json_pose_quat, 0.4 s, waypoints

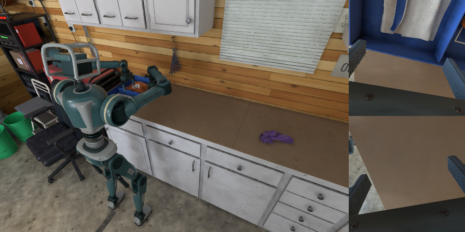R 530 -114 174, 0 1 -100, 100 3 0, 110. L 522 151 176, 0 -2 -100, 100 5 0, 110. Base. Camera -499 -928 984, 66 41 -63, 50 -87 -5
{"right": {"position": [0.530, -0.114, 0.174], "rotation": [0.002, -0.695, -0.719, -0.002], "gripper": 0.110}, "left": {"position": [0.522, 0.151, 0.176], "rotation": [0.010, 0.690, 0.724, -0.008], "gripper": 0.110}, "base": [0.000, 0.000, 0.000]}

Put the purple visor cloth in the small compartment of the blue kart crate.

{"right": {"position": [0.530, -0.115, 0.174]}, "base": [0.003, -0.058, 0.002]}
